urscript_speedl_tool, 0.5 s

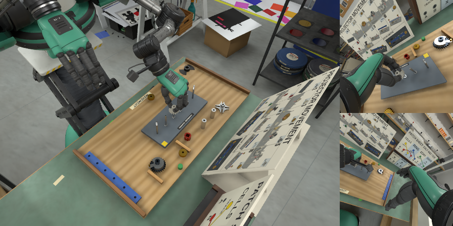R -203 399 446, 0 100 0, 71 0 -70, 96, tips 15 -12 123, 21 106 124, 4 106 125, -13 107 122, -28 104 102. L 19 634 522, 1 100 0, -86 1 51, 7, tips 15 -36 124, 24 -57 125, 6 -57 125, -10 -42 56, -22 -42 51. Base. Camera 724, 1 79 61, 100 -1 0

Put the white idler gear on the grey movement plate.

speedl(in_tool([0.000, 0.000, 0.000, 0.00, 0.00, 0.00]), a=5) # right
rq_move(0) # right
set_thumb([0.000, 0.000, 0.000]) # right
set_index([0.000, 0.000, 0.000]) # right
set_middle([0.000, 0.000, 0.000]) # right
set_ring([0.000, 0.000, 0.000]) # right
set_little([0.000, 0.000, 0.000]) # right
speedl(in_tool([0.000, 0.002, 0.065, 0.00, 0.00, 0.00]), a=5) # left
rq_move(255) # left
set_thumb([-0.003, 0.000, -0.001]) # left
set_index([0.000, 0.000, 0.000]) # left
set_middle([0.000, 0.000, 0.000]) # left
set_ring([0.000, 0.000, 0.000]) # left
set_little([0.000, 0.000, 0.000]) # left
set_base([0.000, 0.000, 0.000])
